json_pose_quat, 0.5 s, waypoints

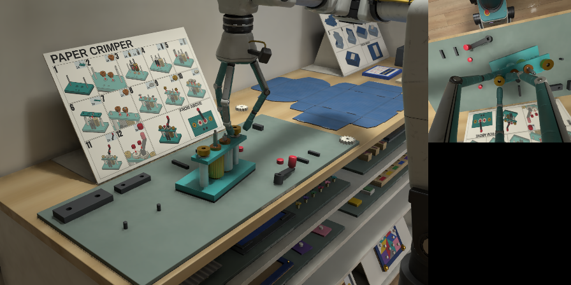R 456 -9 116, 2 0 -100, 63 78 2, 34, tips 0 -23 199, 21 12 200, -20 12 199. Base. Camera -152 692 485, 63 -66 -40, -73 -69 -1
{"arm": {"position": [0.456, -0.009, 0.116], "rotation": [0.011, 0.335, 0.942, 0.004], "gripper": 0.034, "thumb": [0.000, -0.023, 0.199], "index": [0.021, 0.012, 0.200], "middle": [-0.020, 0.012, 0.199]}, "base": [0.000, 0.000, 0.000]}

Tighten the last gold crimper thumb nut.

{"arm": {"position": [0.456, -0.010, 0.115], "rotation": [0.007, -0.305, 0.952, 0.011], "thumb": [0.000, -0.022, 0.199], "index": [0.021, 0.012, 0.199]}}
